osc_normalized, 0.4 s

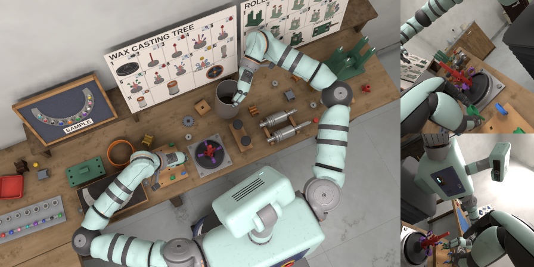R 500 -123 234, -14 48 -87, -74 53 41, 17, tips 13 19 104, 13 60 106, 5 37 62. L 409 118 73, 1 -15 -99, -3 99 -15, 8, tips 13 -25 105, 13 -54 106, 6 -37 60. Base. Camera 138 158 1337, 26 -11 -96, -40 -92 0

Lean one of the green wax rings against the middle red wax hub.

[0.000, -0.002, 0.000, 0.000, 0.000, 0.000, 0.56, 0.000, 0.000, 0.000, 0.000, 0.000, 0.000, 0.000, 0.000, 0.000, -0.203, -0.470, 0.347, 0.387, -0.046, 0.063, 1.00, 0.000, 0.000, 0.000, 0.000, 0.000, 0.000, 0.000, 0.000, 0.000, 0.000, 0.000, 0.000]
